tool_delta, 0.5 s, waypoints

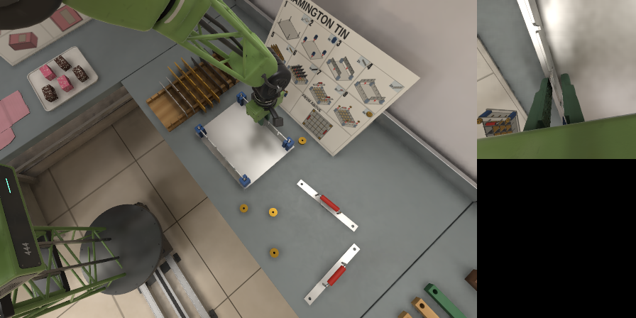R 36 676 358, 0 100 0, -77 0 -64, 17. Base. Camera 1556, -7 95 31, 100 7 0

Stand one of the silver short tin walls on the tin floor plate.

R483511448500500499500 B500500500
